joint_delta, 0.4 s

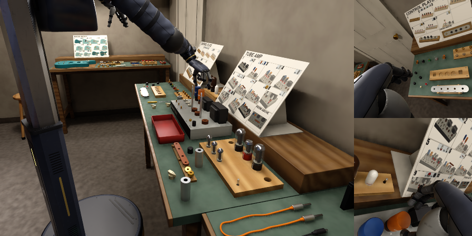R joints 47 16 -60 64 12 -97 109, 612 -210 160, 1 0 -100, 34 -94 0, 44, tips 15 17 124, 24 76 125, 6 76 126, -10 40 66, -21 39 59. L joints 32 73 -17 129 63 -84 43, 459 330 454, 0 0 -100, -100 0 0, 96, tips 15 12 123, 21 -106 124, 4 -106 125, -13 -107 122, -28 -104 102. Torso joints 931. Base. Camera -291 -955 450, 64 66 -38, 72 -69 0

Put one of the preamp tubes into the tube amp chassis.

R447631499690516516436498t500503500i499499500m500498500r500500500l500500499 L503498499504499496503500 B500500500
